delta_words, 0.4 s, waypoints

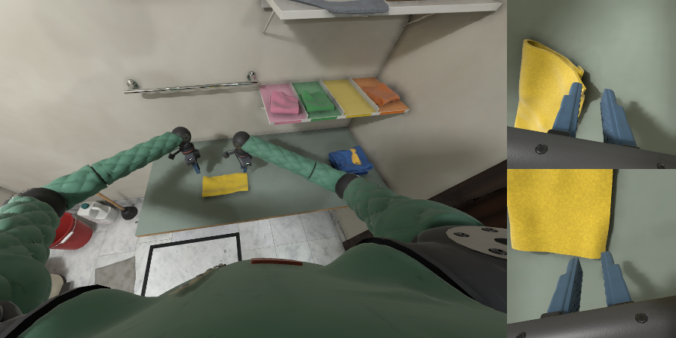R -53 774 546, 0 100 -6, -44 5 90, 22. L -304 762 530, 17 94 -28, -29 32 90, 22. Base. Head -9 54. Camera 1603, 0 82 58, 100 0 0

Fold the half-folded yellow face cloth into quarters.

R up 3 near 13 tipaway 3 ccw 25 tipleft 3 L left 39 up 18 away 7 tipaway 4 ccw 12 tipleft 5 B500500500 E500499
